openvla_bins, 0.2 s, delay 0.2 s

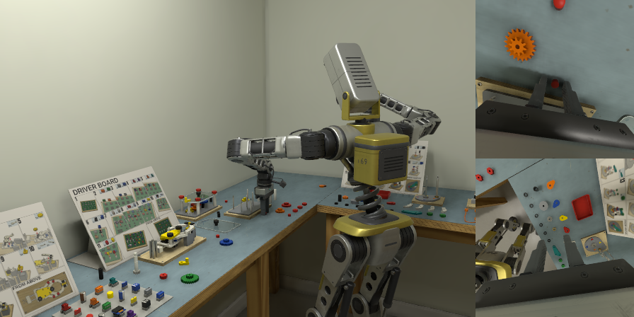R 628 -99 2086, 2 98 19, 64 -16 75, 33. L 124 242 1993, 2 98 19, -43 18 -88, 29. Base. Camera 629, -2 -98 -19

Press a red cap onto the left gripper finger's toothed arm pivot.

128 128 128 128 128 128 76 128 125 128 128 128 128 0 128 128 128
